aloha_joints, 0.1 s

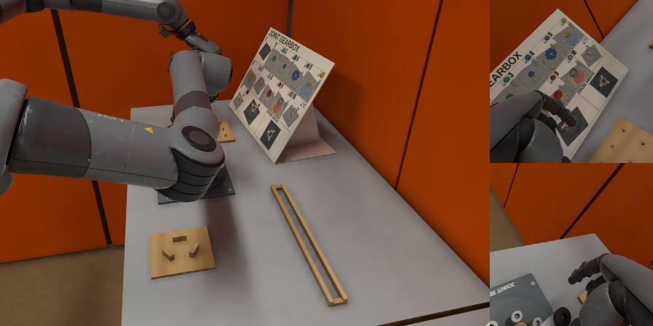R joints 60 20 -58 88 79 -65 -30, 515 145 90, 1 0 -100, -13 99 -1, 61, tips 16 -6 123, 28 99 125, 6 44 75, -13 40 66. L joints 68 79 -73 91 102 -44 -12, 660 320 164, 0 0 -100, -82 58 0, 45, tips 16 -4 124, 27 -88 125, 6 -44 75, -13 -41 67. Torso joints 642. Base. Camera 172 -708 559, 44 73 -52, 86 -51 0
[1.195, 1.378, -1.270, 1.597, 1.788, -0.761, -0.209, 0.47, 0.016, -0.004, 0.124, 0.027, -0.088, 0.125, 0.006, -0.044, 0.075, -0.013, -0.041, 0.067, 1.050, 0.350, -1.018, 1.531, 1.373, -1.143, -0.522, 0.64, 0.016, -0.006, 0.123, 0.028, 0.099, 0.125, 0.006, 0.044, 0.075, -0.013, 0.040, 0.066, 0.642, 0.000, 0.000, 0.000]

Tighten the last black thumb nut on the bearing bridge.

[1.195, 1.378, -1.270, 1.597, 1.788, -0.761, -0.208, 0.47, 0.016, -0.004, 0.124, 0.028, -0.088, 0.125, 0.006, -0.044, 0.075, -0.013, -0.041, 0.067, 1.050, 0.351, -1.018, 1.532, 1.372, -1.143, -0.520, 0.63, 0.017, -0.005, 0.123, 0.028, 0.098, 0.125, 0.006, 0.044, 0.076, -0.013, 0.040, 0.066, 0.642, 0.000, 0.000, 0.000]
